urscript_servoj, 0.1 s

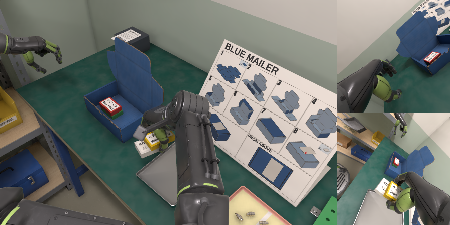R joints 73 63 -77 104 105 -58 -38, 455 -213 931, 1 3 -100, 32 95 3, 42, tips 15 20 124, 24 77 125, 7 76 126, -10 43 56, -22 42 51. L joints 8 49 1 122 51 -60 6, 488 284 952, 35 -13 -93, -87 32 -37, 46, tips 15 -16 124, 24 -77 125, 6 -77 125, -10 -40 66, -21 -39 59. Torso joints 412. Base. Camera 84 -545 1506, 57 45 -69, 61 -79 0
servoj([1.2722, 1.1051, -1.3396, 1.8130, 1.8344, -1.0048, -0.6710]) # right
rq_move(145) # right
set_thumb([0.015, 0.020, 0.124]) # right
set_index([0.024, 0.077, 0.125]) # right
set_middle([0.007, 0.076, 0.126]) # right
set_ring([-0.010, 0.043, 0.056]) # right
set_little([-0.022, 0.042, 0.051]) # right
servoj([0.1415, 0.8540, 0.0088, 2.1287, 0.8949, -1.0401, 0.1088]) # left
rq_move(132) # left
set_thumb([0.015, -0.016, 0.124]) # left
set_index([0.024, -0.077, 0.125]) # left
set_middle([0.006, -0.077, 0.125]) # left
set_ring([-0.010, -0.040, 0.066]) # left
set_little([-0.021, -0.039, 0.059]) # left
set_torso([0.412])
set_base([0.000, 0.000, 0.0000])

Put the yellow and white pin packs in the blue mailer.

servoj([1.2972, 1.0775, -1.3711, 1.9009, 1.6544, -0.9261, -0.3504]) # right
rq_move(184) # right
set_thumb([0.016, 0.033, 0.122]) # right
set_index([0.023, 0.071, 0.124]) # right
set_middle([0.006, 0.069, 0.124]) # right
set_ring([-0.010, 0.043, 0.055]) # right
set_little([-0.021, 0.041, 0.052]) # right
rq_move(133) # left
set_thumb([0.015, -0.017, 0.125]) # left
set_index([0.023, -0.078, 0.125]) # left
set_little([-0.021, -0.040, 0.059]) # left
set_base([0.000, 0.000, -0.0001])
